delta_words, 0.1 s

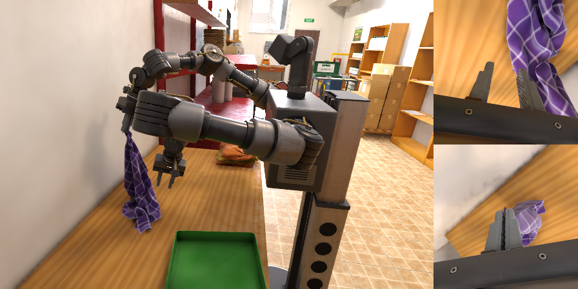R -342 318 959, -36 93 -8, 51 26 82, 2. L -178 501 866, -27 94 22, -96 -25 -12, 34. Base. Camera 1414, 2 36 93, 100 -4 0

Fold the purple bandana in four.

R left 1 up 1 near 3 tipaway 0 close 2 L left 3 down 7 away 5 tipaway 3 ccw 9 B500500500
